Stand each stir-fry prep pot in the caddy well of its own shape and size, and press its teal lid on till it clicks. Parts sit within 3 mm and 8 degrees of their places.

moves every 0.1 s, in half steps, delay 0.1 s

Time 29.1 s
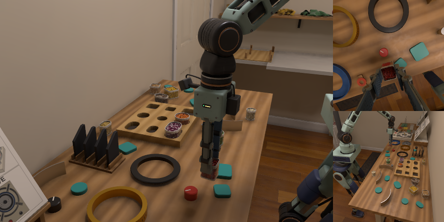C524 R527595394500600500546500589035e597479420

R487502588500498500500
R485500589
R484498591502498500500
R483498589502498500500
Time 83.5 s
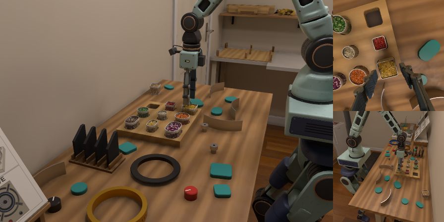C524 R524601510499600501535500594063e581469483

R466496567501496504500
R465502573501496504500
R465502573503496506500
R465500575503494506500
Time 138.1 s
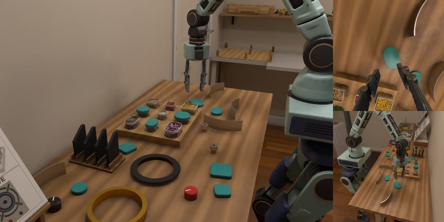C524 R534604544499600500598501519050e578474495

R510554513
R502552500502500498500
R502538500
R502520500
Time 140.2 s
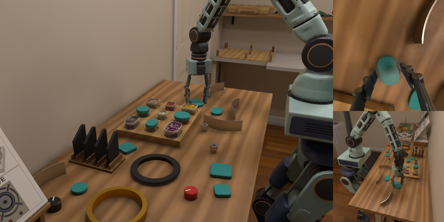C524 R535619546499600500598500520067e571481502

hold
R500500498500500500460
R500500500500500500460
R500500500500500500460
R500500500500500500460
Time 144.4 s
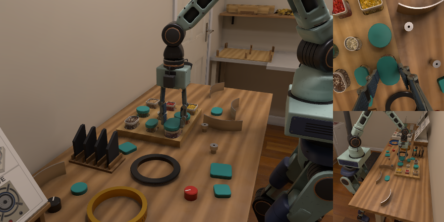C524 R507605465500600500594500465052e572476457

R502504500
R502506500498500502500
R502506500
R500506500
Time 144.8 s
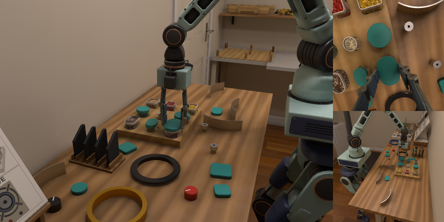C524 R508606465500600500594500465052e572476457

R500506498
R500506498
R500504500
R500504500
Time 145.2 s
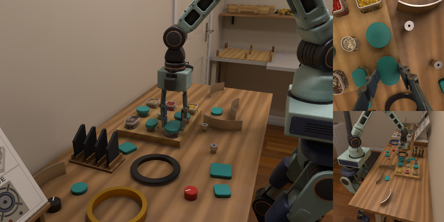C524 R508608465500600500594500465052e571476457

R500506500
R500500500
hold
hold
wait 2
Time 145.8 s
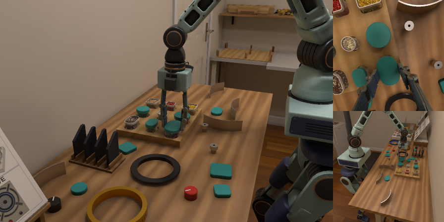C524 R508608465499600500594500465052e571476457

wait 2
R500504500
R500510500
R500514500
R500516500
R500516500
hold
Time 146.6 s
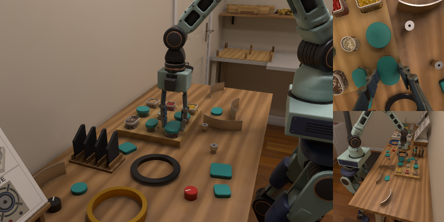C524 R508608465499600500594501465052e570476457

R500518500
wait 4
R498502500
R498500498
R500496498
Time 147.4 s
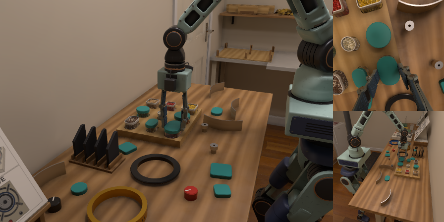C524 R507608465500600500594500465052e571476457

R500490498500500500500
R500490500
hold
hold
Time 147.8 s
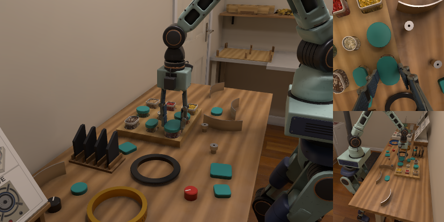C524 R508607465500600500594500465052e571476457

hold
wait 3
R500506500
R500510500
hold
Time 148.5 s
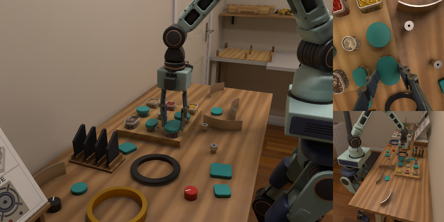C524 R508608465500600500594500465052e571476457

hold
R502500500
hold
R500500500500500500514
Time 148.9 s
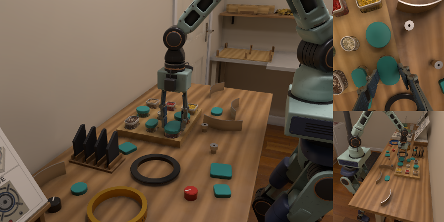C524 R508608465500600500594500465052e571476457

R500500500500500500507
hold
hold
hold
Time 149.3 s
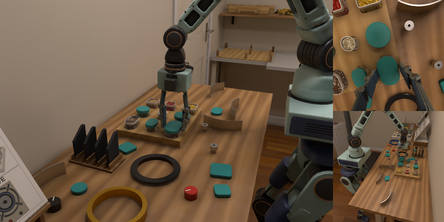C524 R508608465500600500594500465059e571476457

hold
R498482500
R500462502
R514458516
R531470536
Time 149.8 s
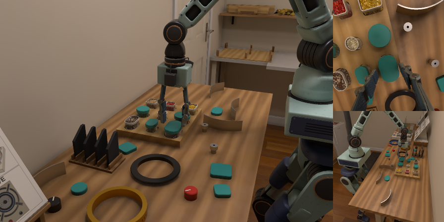C524 R509602466499600500594501465059e575473458

R546484557
R553496568500498498500
R556502571
R556502573
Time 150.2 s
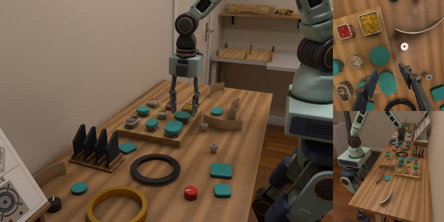C524 R518600478500600500594500466059e580469463

R556500573500498500500
R554500574
R556500573
R558502571502498498500
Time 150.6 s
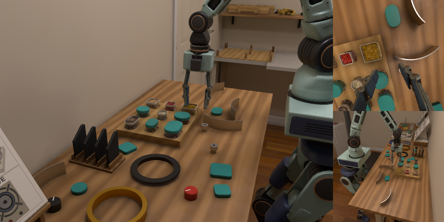C524 R530600494499600499594501467059e586466470

R561500569
R561500569
R555500565
R551504564
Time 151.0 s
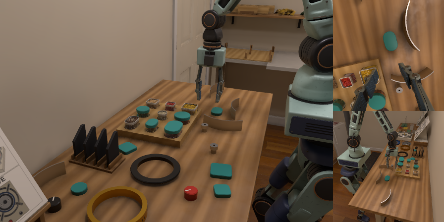C524 R545600511500600500595500468059e593464477

R550510562502498500500
R547522554
R531540534
R512554515500500498500
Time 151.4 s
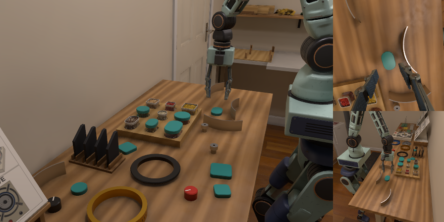C524 R554604522499600500595501469059e593464480

R500550502
R498536500
R500518498
hold
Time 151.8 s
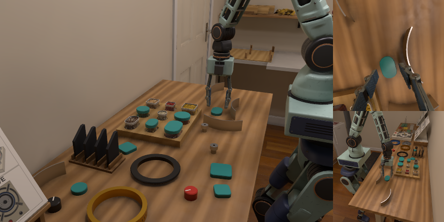C524 R554613522500600500595500469059e584469485

hold
hold
R500504502500500500494
R500506502
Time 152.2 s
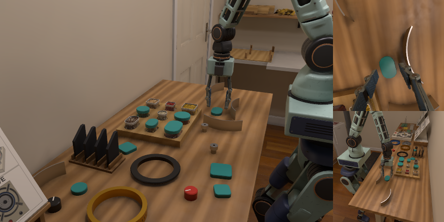C524 R554613522500600500595500469059e584469485

R498510500
R498512498
R498514500
R498516502
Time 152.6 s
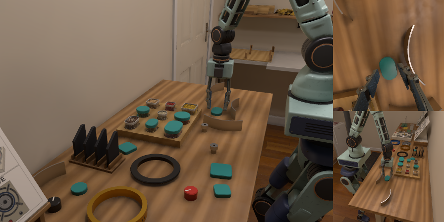C524 R554616522500600500595500469053e582470486

R498516502
R500514500
R500508500
R500506500
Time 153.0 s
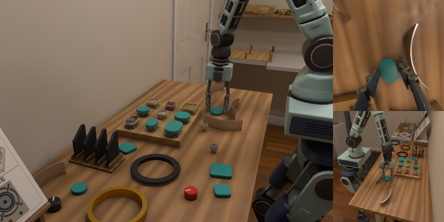C524 R554619523500600500595500469053e580471488

hold
hold
hold
R500500502502500502460
R500500500502500500460
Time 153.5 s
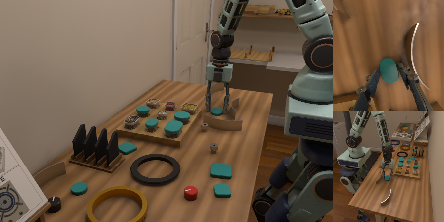C524 R554619523500600500595500469053e579472489

R500500500500500500460
R500500500500500500460
R500500500500500500490
R500500500500500500490
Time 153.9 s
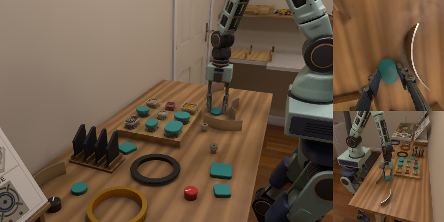C524 R554619523500600501595500469044e579472488

R500500500500500500490
R500500500
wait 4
R502480500
R502456502
R500432498
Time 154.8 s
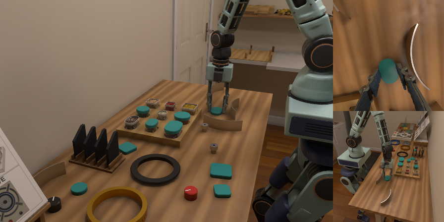C524 R554616523500600501595500469044e583469486

R495420495
R476432485
R454458472
R433484464
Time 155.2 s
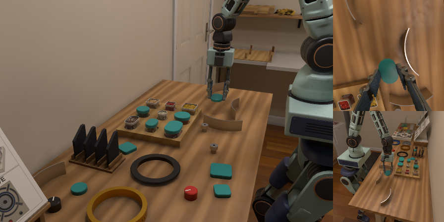C524 R552603521499600501595501469044e592465480

R422498458498502500500
R416500458
R412500457
R413500455
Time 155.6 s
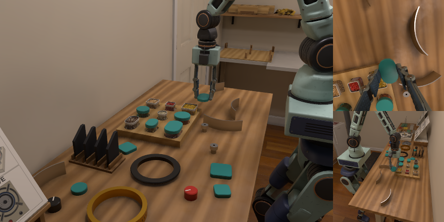C524 R533600512500600500595500468044e583468475

R419498454500502500500
R419494454
R415494453
R413496453
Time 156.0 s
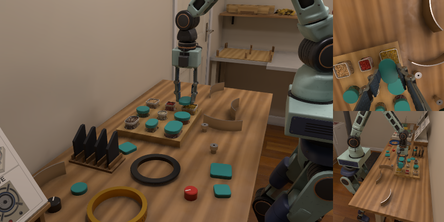C524 R515600502501600500594499467044e574473471

R411498453
R413498455500502502500
R418498456
R419498452
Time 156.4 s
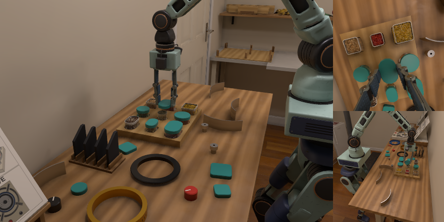C524 R499599493501600501594499466044e566478467

R421500450
R423500451498502502500
R426500455
R439508468
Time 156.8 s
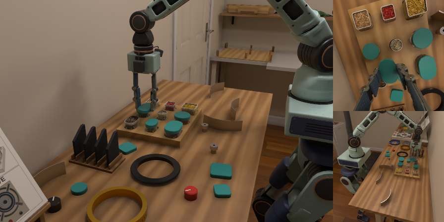C524 R479599481501600500594500465044e554490462

R457520481
R477528493
R494528501
R500518502
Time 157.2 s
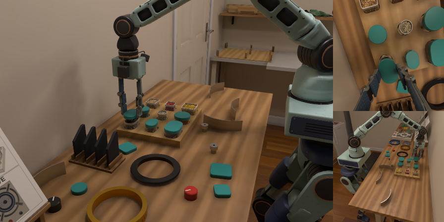C524 R471603477500600500594500465044e550496462

hold
hold
hold
R500500502
R501502504
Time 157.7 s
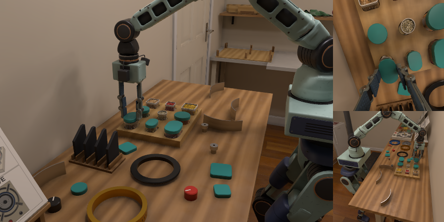C524 R471605477500600500594500465044e549496462

R501506506
R501506506
R501506504
hold
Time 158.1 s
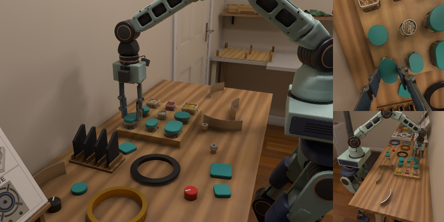C524 R471606478500600500594500465044e549497462

hold
R498500500
hold
hold
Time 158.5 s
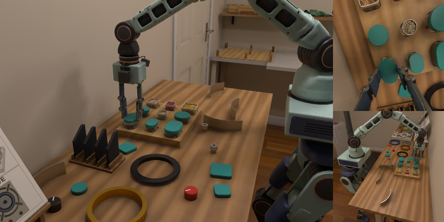C524 R471606478500600500594500465044e549497462

hold
R500502500502502500500
R500504500
R500506500
R500504502
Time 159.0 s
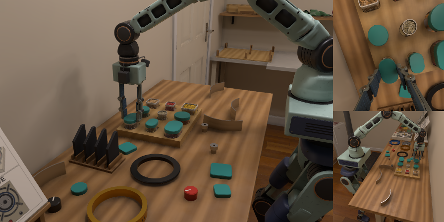C524 R471607478500600501593500464044e549497462

R501504504
R500504502
R500506500
R498506500
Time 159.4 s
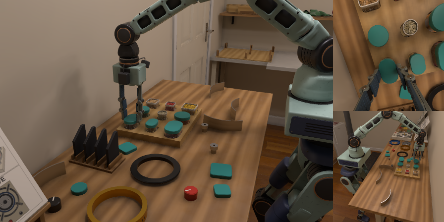C524 R471608479500600501593500464044e548498462

hold
R500500500
hold
hold
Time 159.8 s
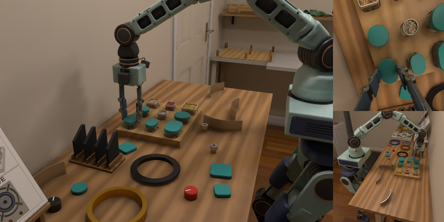C524 R471608479500600501593500464044e548498462

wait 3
R500504500
R500510500
R500514500
R500518500
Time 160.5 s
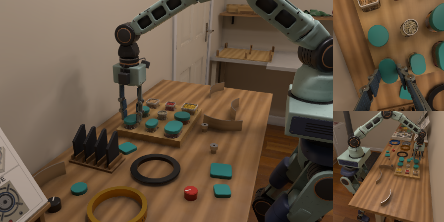C524 R471608479500600501593501464044e548498462

R500520500
R498520502
R500522502
hold
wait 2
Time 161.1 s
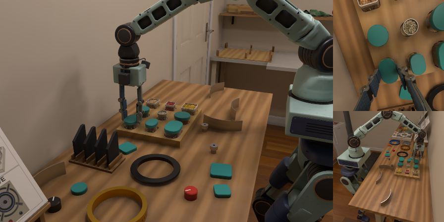C524 R471608479500600501593501465044e548498462

R500524502
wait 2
R498502500
R498498500
R500494500
R502488500
R500488500
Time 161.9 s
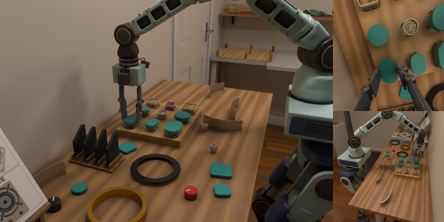C524 R471608479500600501593500464044e548498462

hold
hold
hold
hold
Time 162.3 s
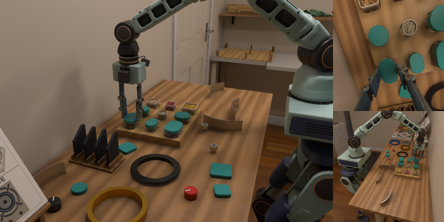C524 R471606479500600501593500464044e549497462

hold
hold
R502508500
R502514500
R500512498
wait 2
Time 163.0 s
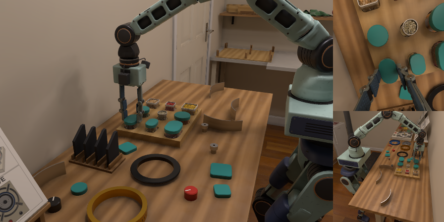C524 R471608479500600501593500464044e548498462

R500502500500500500518
hold
hold
hold
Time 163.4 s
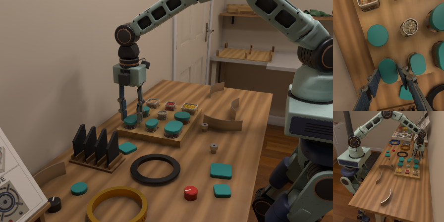C524 R471608479500600501593500464053e548498462

hold
hold
R500482500
R501464496
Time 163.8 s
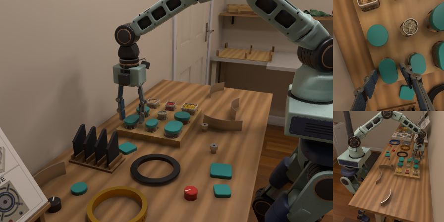C524 R471608479500600501593500464062e548498462

R499458480500508500500
R497468462500516498500
R494484440500524500500
R496500426500528500500
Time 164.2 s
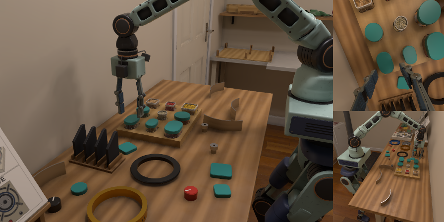C524 R471600473500600501590500457062e551495460

R498506422500530500500
R498510424500532500500
R495514430498530500500
R495520442498526500500
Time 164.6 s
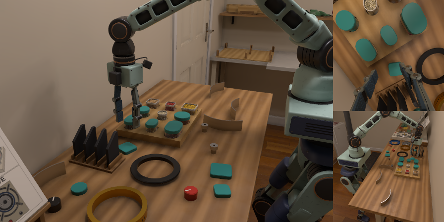C524 R470602454500600500576500435062e551498449

R498536466500516500500
R498550486
R499546496
R500534500
